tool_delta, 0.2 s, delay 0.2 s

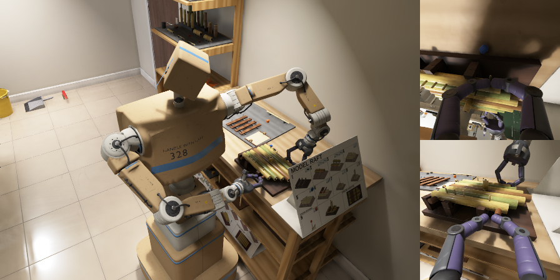R 231 956 974, 67 24 70, 72 0 -69, 3, tips 0 -10 146, 0 10 147. L 411 958 1076, -43 90 -4, 52 21 -83, 0, tips 0 10 129, 0 -7 129. Base. Camera 1010, 0 60 80, 100 -1 0

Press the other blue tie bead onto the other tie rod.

R499500497500500500507i500507502 L510498490498502498503t500502500i500498500 B500500500
